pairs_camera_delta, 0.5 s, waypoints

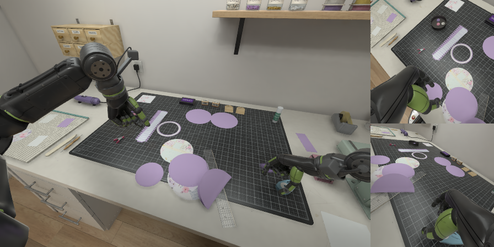R 288 188 500, -35 81 47, -33 -57 75, 37, tips 15 11 125, 15 83 126, 6 43 74, -10 40 66, -21 39 60. L -140 1 505, 58 69 42, 66 -11 -74, 17, tips 15 -24 124, 15 -70 125, 7 -43 74, -10 -40 66, -21 -39 59. Camera 514, 0 -80 -61

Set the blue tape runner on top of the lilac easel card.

R: position x=+18 y=-1 z=-2 rotation rx=+10.6 ry=+17.4 rz=-24.3 grip=+1 thumb thumb_x=+0 thumb_y=+0 thumb_z=+0 middle middle_x=+0 middle_y=+0 middle_z=+0 ring ring_x=+0 ring_y=+0 ring_z=+0 little little_x=+0 little_y=+0 little_z=+0 | L: position x=+0 y=+0 z=+0 grip=-1 thumb thumb_x=+0 thumb_y=+0 thumb_z=+0 index index_x=+0 index_y=+0 index_z=+0 middle middle_x=+0 middle_y=+0 middle_z=+0 ring ring_x=+0 ring_y=+0 ring_z=-1 little little_x=+1 little_y=+0 little_z=+0
